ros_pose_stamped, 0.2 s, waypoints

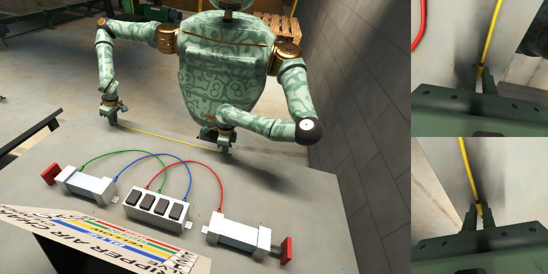R 250 -471 864, 1 -14 -99, 100 1 1, 13. L 248 104 865, 0 13 -99, -100 0 0, 13. Base. Camera 889 150 1532, -72 -16 -68, -29 95 7
right_pose: {position: {x: 0.2496, y: -0.4714, z: 0.8644}, orientation: {x: 0.703, y: 0.707, z: -0.047, w: 0.051}}
right_gripper: {position: 0.0126}
left_pose: {position: {x: 0.2479, y: 0.1042, z: 0.8648}, orientation: {x: -0.706, y: 0.705, z: 0.046, w: 0.049}}
left_gripper: {position: 0.0126}
base: {forward: 0.0000, left: 0.0000, turn_left: 0.000}

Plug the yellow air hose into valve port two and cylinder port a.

right_pose: {position: {x: 0.2517, y: -0.4695, z: 0.8855}, orientation: {x: 0.703, y: 0.707, z: -0.049, w: 0.053}}
right_gripper: {position: 0.0000}
left_pose: {position: {x: 0.2497, y: 0.1051, z: 0.8863}, orientation: {x: -0.703, y: 0.708, z: 0.046, w: 0.051}}
left_gripper: {position: 0.0000}
base: {forward: -0.0001, left: 0.0004, turn_left: 0.000}
